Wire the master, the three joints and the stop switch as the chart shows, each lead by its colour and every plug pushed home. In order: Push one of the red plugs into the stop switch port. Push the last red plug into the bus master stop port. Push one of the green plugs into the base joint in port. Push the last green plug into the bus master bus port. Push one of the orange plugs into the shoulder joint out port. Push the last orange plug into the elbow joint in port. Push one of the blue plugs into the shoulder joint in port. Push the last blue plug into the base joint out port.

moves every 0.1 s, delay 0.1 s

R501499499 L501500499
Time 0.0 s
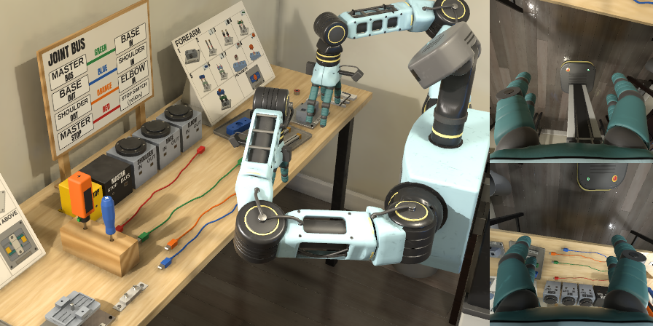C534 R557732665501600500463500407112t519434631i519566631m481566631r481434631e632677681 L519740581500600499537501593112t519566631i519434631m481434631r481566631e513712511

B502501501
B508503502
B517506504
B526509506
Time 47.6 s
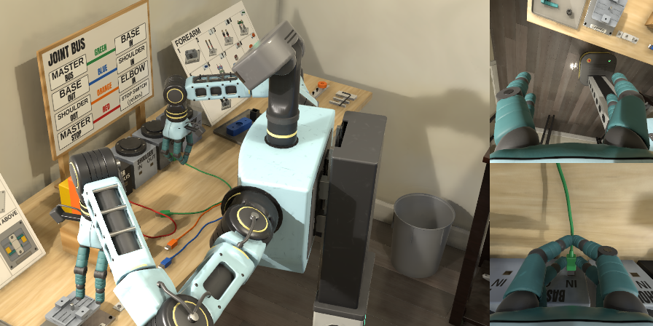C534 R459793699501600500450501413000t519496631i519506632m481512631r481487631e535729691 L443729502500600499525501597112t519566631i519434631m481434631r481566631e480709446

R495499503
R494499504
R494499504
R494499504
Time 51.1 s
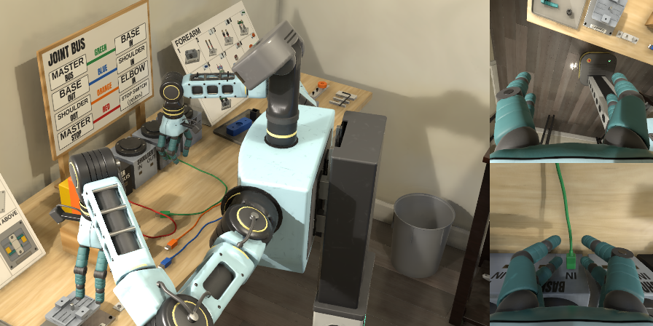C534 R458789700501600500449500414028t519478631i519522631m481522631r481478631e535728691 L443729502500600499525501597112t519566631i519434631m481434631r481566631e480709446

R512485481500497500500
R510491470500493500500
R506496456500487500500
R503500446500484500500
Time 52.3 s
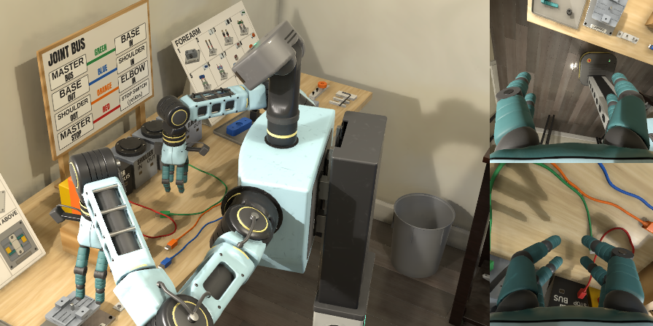C534 R461786652501600501496501400028t519478631i519522631m481522631r481478631e527738688 L443729502500600499525501597112t519566631i519434631m481434631r481566631e480709446

R501501481
hold
R502500498
hold
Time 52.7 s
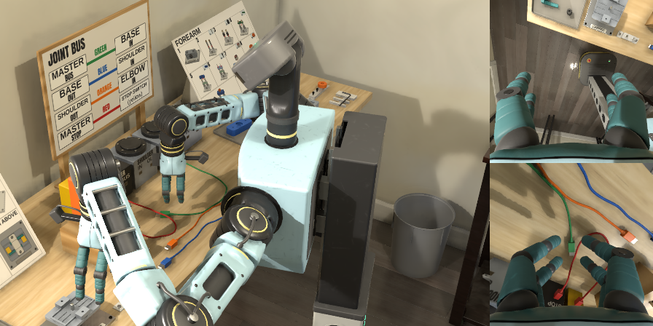C534 R460787645501600501503501400028t519478631i519522631m481522631r481478631e524740686 L443729502500600499525501597112t519566631i519434631m481434631r481566631e480709446

hold
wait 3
R502500501
hold
hold
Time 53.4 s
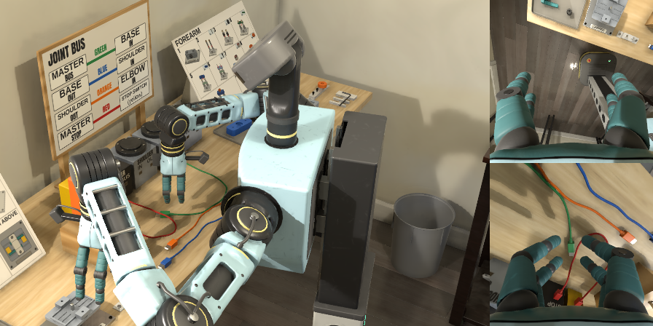C534 R461787645501600501503501400028t519478631i519522631m481522631r481478631e525740687 L443729502500600499525501597112t519566631i519434631m481434631r481566631e480709446

hold
R505509501500499500500m500499500r500501500
R510519502499498499500t500504499i500494499m500493498r500506498
R516528502499498498500t499500500i500500501m500499500r500501500
R518532503500498498500t500504499i500494498m500494498r500506498
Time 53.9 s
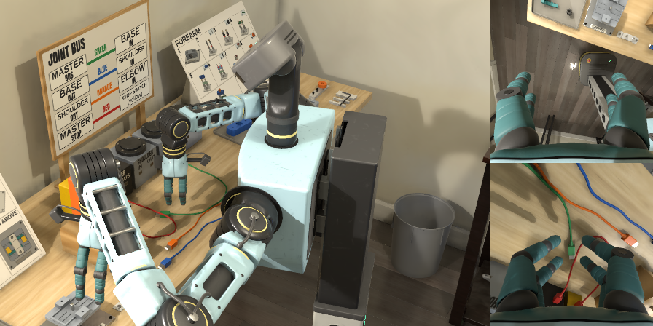C534 R462789645501600501504501400027t519478631i519522631m481521631r481479631e526740687 L443729502500600499525501597112t519566631i519434631m481434631r481566631e480709446

R515531502500498498500t500500501i500501501m500502501r500498501
R508526501500498499500
R499516500i500502501
R491507499500499500500t500499500
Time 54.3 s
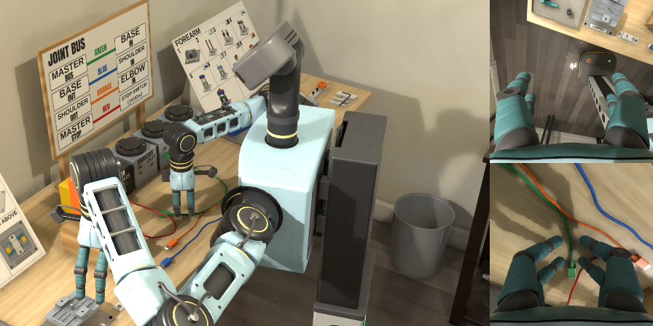C534 R467801646504600500507500400024t519480631i519520631m481519631r481480631e530741687 L443729502500600499525501597112t519566631i519434631m481434631r481566631e480709446

R487502498
R485500498m500501500
R485500499
R486500499
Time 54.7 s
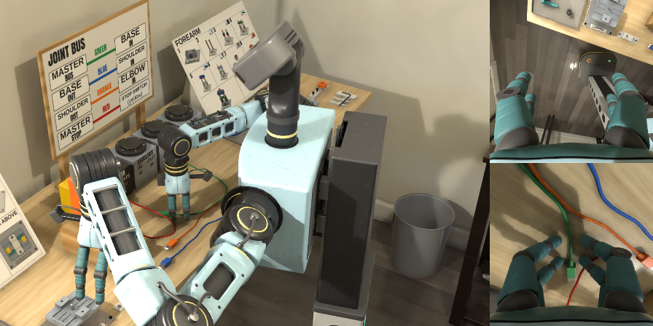C534 R463802645504600500508500400025t519479631i519520631m481520631r481480631e527743685 L443729502500600499525501597112t519566631i519434631m481434631r481566631e480709446

R490500499m500501500
Rt500505500i500495500m500495500r500505500
R499501500
Rt500505500i500495500m500495500r500505500
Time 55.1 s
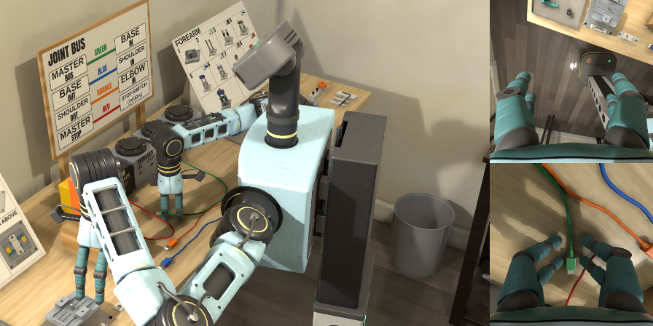C534 R459802645504600500508500400022t519481631i519519631m481519631r481481631e523745684 L443729502500600499525501597112t519566631i519434631m481434631r481566631e480709446

Rt500505500i500495500m500495500r500505500
Rt500505500i500495500m500495500r500505500
Rt500505500i500495500m500495500r500505500
Rt500505500i500495500m500499500r500501500
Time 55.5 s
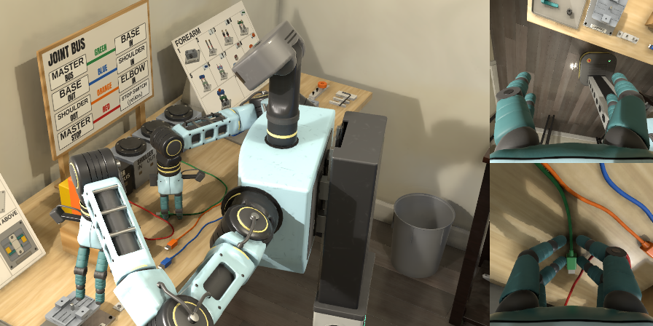C534 R459802645504600500508500400010t519487631i519513631m481515631r481485631e524745684 L443729501500600499525501597112t519566631i519434631m481434631r481566631e480709446

Rt500505500i500495500
Rt500505500i500495500r500500499
Rt500505500i500495500
Rt500505500i500494500
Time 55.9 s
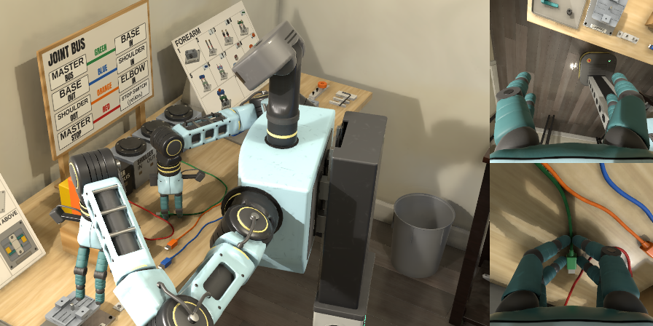C534 R459802645504600500508500400000t519492631i519509631m481515632r481485631e524745684 L443729502500600499525501597112t519566631i519434631m481434631r481566631e480709446

Rt500506500
Rt500507499i500492499
Rt500508496i500488495m500490497r500509497
Rt500518490i500474485m500476489r500524490
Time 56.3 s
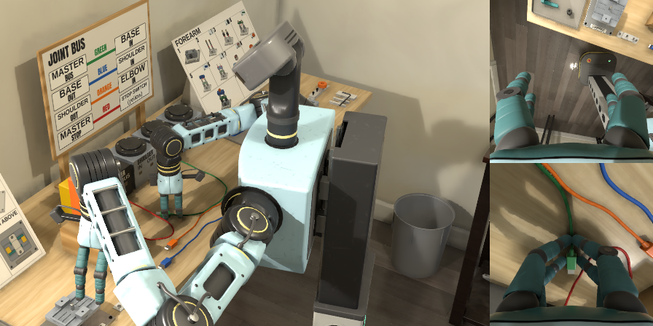C534 R459802645504600500508500400000t519494633i519508633m481515632r481484631e523745684 L443729501500600499525501597112t519566631i519434631m481434631r481566631e480709446

Rt500526483i500463473m500464479r500535480
Rt500527482i500461470m500463476r500536477
hold
hold
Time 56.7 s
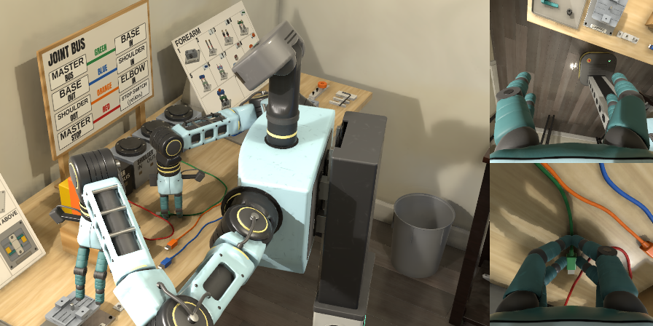C534 R459802645504600500508500400000t519496631i519506632m481513631r481487631e523745684 L443729501500600499525501597112t519566631i519434631m481434631r481566631e480709446

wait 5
R502499501500501500500
R502491503500505500500
R502480505500511501500i500462471
R499469508500518502500
R495465510500525503500
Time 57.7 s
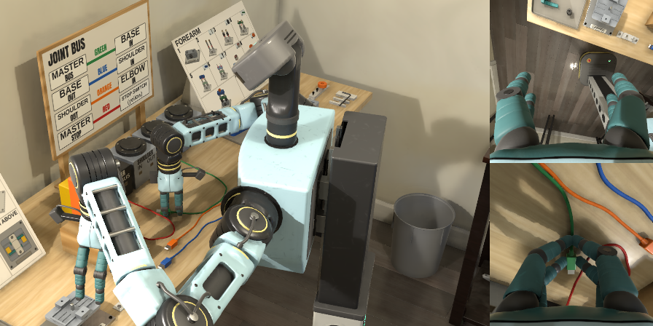C534 R459799646504600500502500400000t519496631i519506632m481513631r481487631e524744684 L443729502500600499525501597112t519566631i519434631m481434631r481566631e480709446

R484471514500529502500
R472482516500531501500
R463495518500529500500
R460504519500525500500
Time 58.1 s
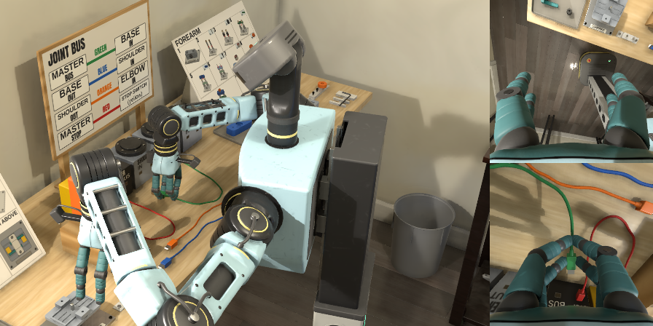C534 R453789651501600499466499406000t519496631i519506632m481512631r481487631e520743684 L443729502500600499525501597112t519566631i519434631m481434631r481566631e480709446

R465510517501516500500
R474512514501508501500
R485508509
hold
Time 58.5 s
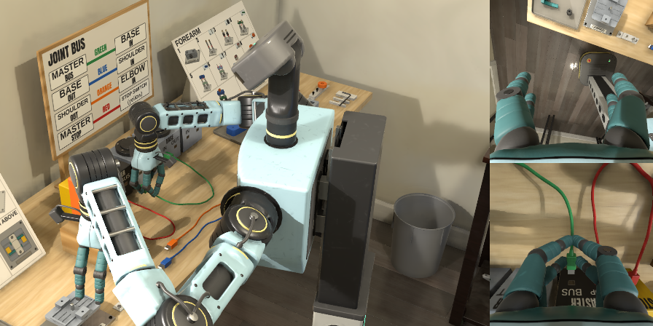C534 R442792657502600499449500414000t519496631i519506632m481512631r481487631e514745681 L443729502500600499525501597112t519566631i519434631m481434631r481566631e480709446

R499501501
hold
hold
R501500500
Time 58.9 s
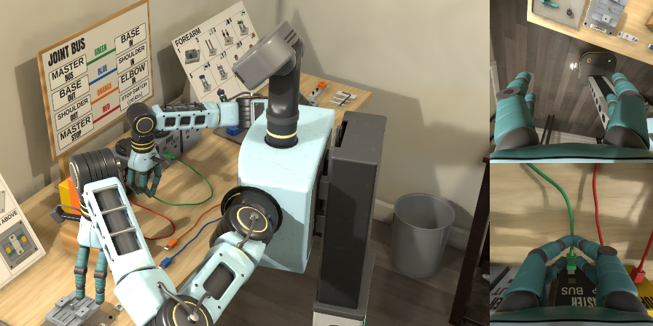C534 R440793658501600500449500414000t519496631i519506632m481512631r481487631e513746681 L443729502500600499525501597112t519566631i519434631m481434631r481566631e480709446

hold
R499500501
R497499502
R495500503500499500500
R495500504
R496500504500499500500
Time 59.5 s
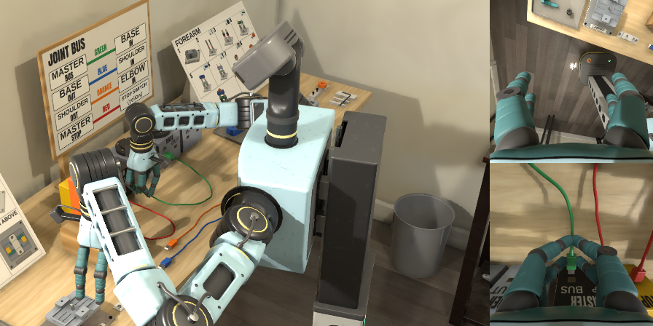C534 R439793659501600499449500414000t519496631i519506632m481512631r481487631e512746680 L443729502500600499525501597112t519566631i519434631m481434631r481566631e480709446

R496500504500499500500
R496500504
R495500504
R495499503
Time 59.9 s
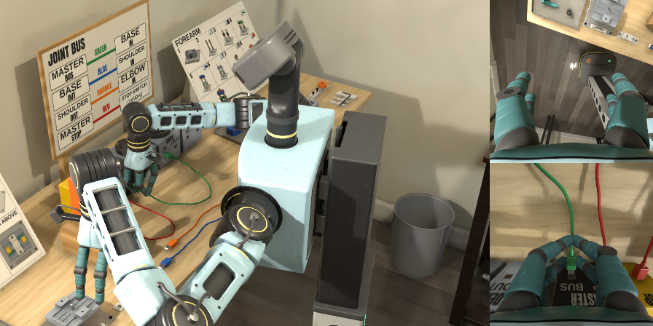C534 R437793660501600499450500413000t519496631i519506632m481512631r481487631e511745680 L443729502500600499525501597112t519566631i519434631m481434631r481566631e480709446

R495499503
R495499503
R495499504
R495499504
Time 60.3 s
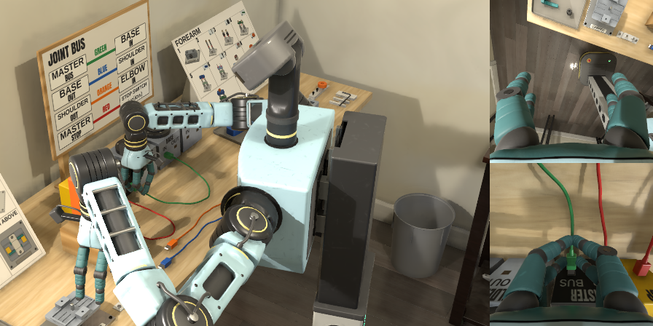C534 R435793661501600499450500413000t519496631i519506632m481513631r481487631e509745679 L443729502500600499525501597112t519566631i519434631m481434631r481566631e480709446

R495499504
R494499504
R494500505
R493500505
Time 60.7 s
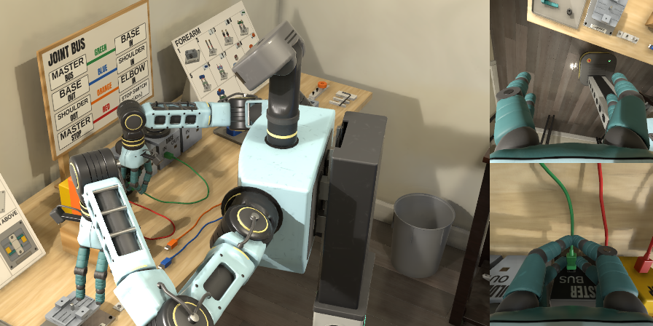C534 R434793662501600499450500413000t519496631i519506632m481513631r481487631e508745678 L443729501500600499525501597112t519566631i519434631m481434631r481566631e480709446

R492500506
R492500506
R492500506
R491500507t500525484
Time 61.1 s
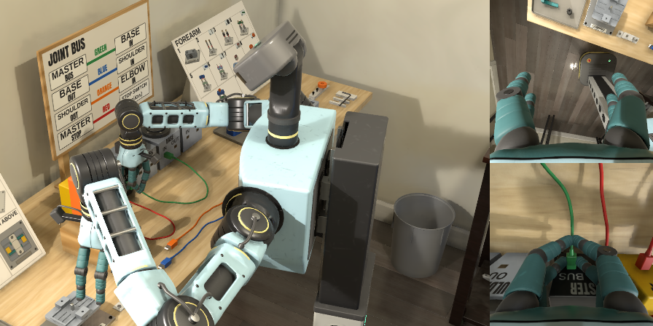C534 R432793663502600499450500413000t519496631i519506632m481513631r481487631e506745678 L443729501500600499525501597112t519566631i519434631m481434631r481566631e480709446

R489500508
R499501502500500501500
hold
hold
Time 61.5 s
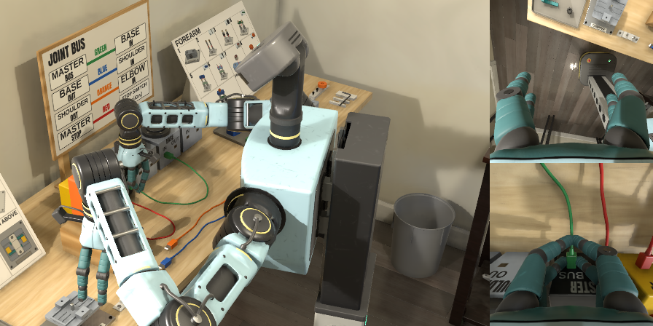C534 R432793663502600499451500413000t519496631i519506632m481513631r481487631e506745678 L444729501500600499525501597112t519566631i519434631m481434631r481566631e480709446

hold
hold
hold
R501500501
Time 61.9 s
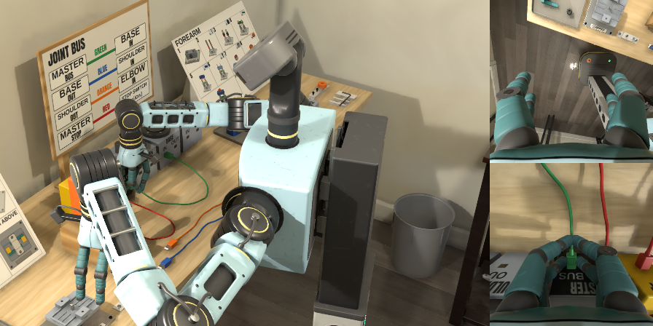C534 R432793663502600499451500413000t519496631i519506632m481512631r481487631e507745678 L443729501500600499525501597112t519566631i519434631m481434631r481566631e480709446

R503500500
hold
R503500500
hold
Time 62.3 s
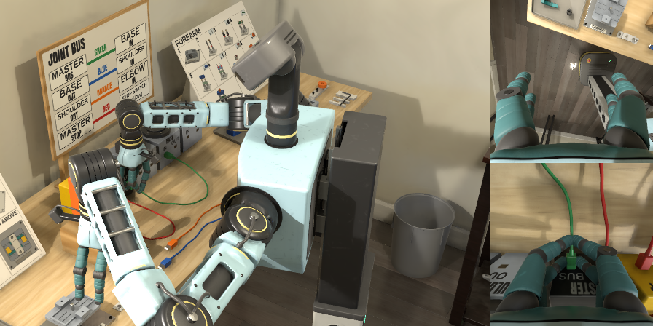C534 R432793663501600499451500413000t519496631i519506632m481513631r481487631e507745678 L443729502500600499525501597112t519566631i519434631m481434631r481566631e480709446

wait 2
Rt499521486i500466475m500467479r500532480
Rt500506494i500484488m500482490r500517491
Rt500488499i500507497m500502498r500498499
Rt500484500i500516499m500509500r500491500
